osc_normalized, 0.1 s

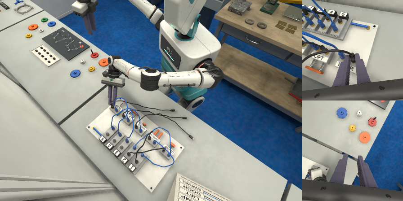R 477 -302 1221, 9 -9 -99, -76 -65 -1, 27. L 538 11 936, 42 49 -77, 76 -65 0, 14. Base. Camera 527 524 1767, -23 -44 -87, -89 45 0

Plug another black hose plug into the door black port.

[0.000, 0.000, 0.000, 0.000, 0.000, 0.000, 0.58, 0.000, 0.000, -0.009, 0.000, 0.000, 0.000, 0.99, 0.000, 0.000, 0.000]
